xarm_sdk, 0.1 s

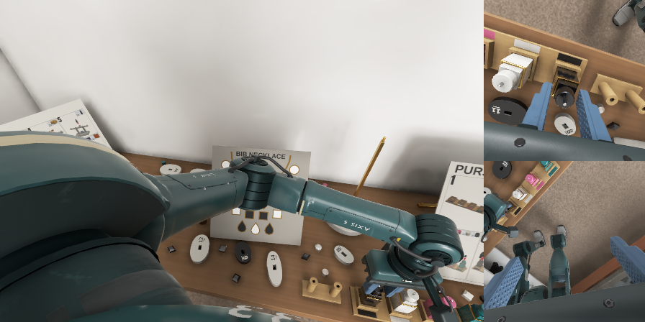R 373 -242 413, 0 0 -100, 0 -100 0, 110. L 426 -37 87, 0 1 -100, -57 82 1, 32. Base. Head 42 42. Camera 91 56 624, 55 50 -67, 67 -74 0
right.set_servo_cartesian([373.0, -242.1, 412.8, -180.0, 0.0, 0.0])
right.set_gripper_position(850)
left.set_servo_cartesian([426.3, -37.0, 87.3, 179.5, 0.3, -144.9])
left.set_gripper_position(249)
base.move(0.0, 0.0, 0.0)
head.move(42.0, 42.0)

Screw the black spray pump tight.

right.set_servo_cartesian([373.1, -242.0, 412.9, -180.0, 0.0, 0.0])
left.set_servo_cartesian([426.4, -37.0, 87.3, 179.6, 0.2, -144.0])
base.move(0.1, -0.2, 0.0)
head.move(41.9, 42.0)
